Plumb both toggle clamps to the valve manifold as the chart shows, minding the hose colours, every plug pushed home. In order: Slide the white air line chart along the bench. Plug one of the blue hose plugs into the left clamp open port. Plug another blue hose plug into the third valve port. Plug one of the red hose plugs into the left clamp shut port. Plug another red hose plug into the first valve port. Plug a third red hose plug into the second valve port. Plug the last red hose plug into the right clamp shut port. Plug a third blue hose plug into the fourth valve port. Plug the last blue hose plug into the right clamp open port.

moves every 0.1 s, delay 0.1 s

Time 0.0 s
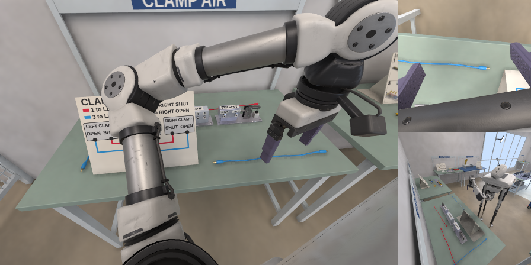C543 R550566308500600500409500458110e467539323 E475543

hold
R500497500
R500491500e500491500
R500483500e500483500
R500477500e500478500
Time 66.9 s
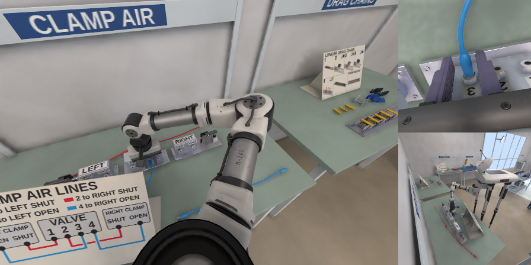C547 R465643348500600500404500473028e549563324 E503547

E567510
hold
hold
hold
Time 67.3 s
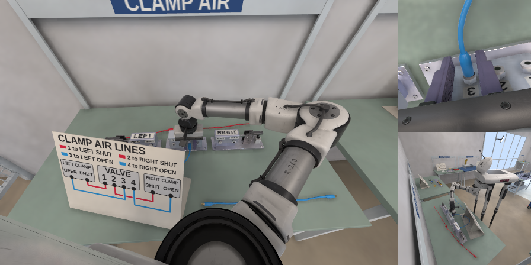C549 R493642354500600500400500496028e569562311 E516549

hold
hold
hold
R500490500
R502479501500501500500
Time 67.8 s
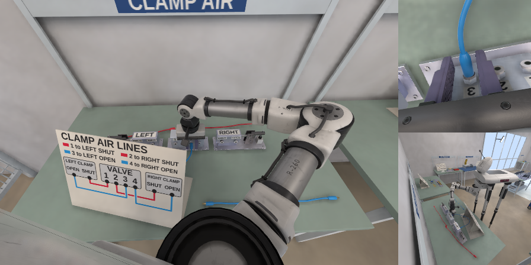C549 R493641354500600500400500496028e570561310 E516549

R510470505500505500500e505483491
R520468512500509500500e508482486
R533476520500515500500e511488484
R544487526500521500500e513495483
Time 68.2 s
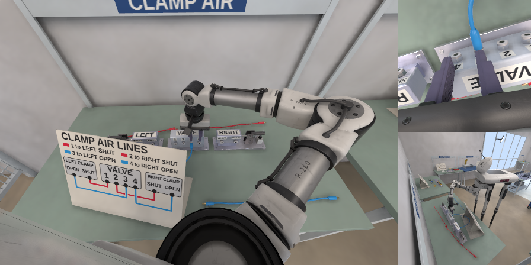C549 R504628360500600500401500514028e573555305 E516549

R549495527500523500500e512498484
R551500526500523500500e511501486
R551500526500524500500e508502489
R551500527500524500500e506503493
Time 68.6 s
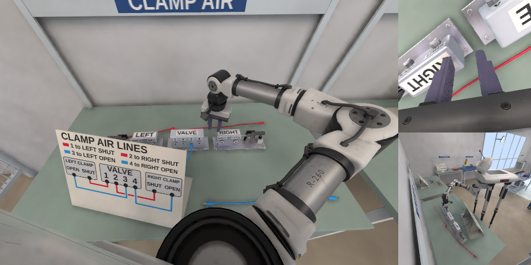C549 R524627370500600500410500544028e578555299 E516549

R551500527500523500500e504503496
R551500527500523499500
R550501526500523499500
R549500526501523500500
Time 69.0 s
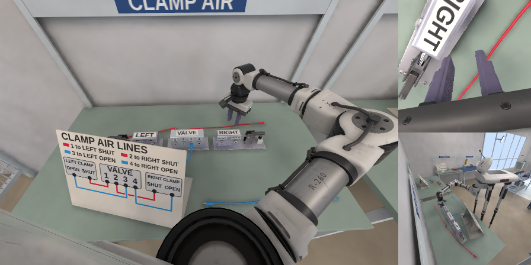C549 R546627382500600499432500573028e579558298 E516549

R549500526501524500500e495505509
R550500526500524499500e492504512
R550502527500523499500e489509517
R548506527501522499500e486512520
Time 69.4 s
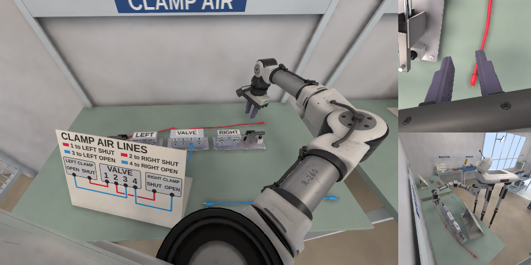C549 R568628393499600499462500592028e576561303 E516549

R542512524501519499500
R534515521501516499500
R522517514500511499500
R513516508500506499500
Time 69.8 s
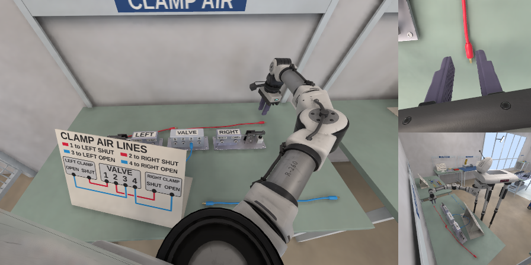C549 R584633401499600500486500599028e568568312 E516549

R506510504501503499500
hold
hold
hold
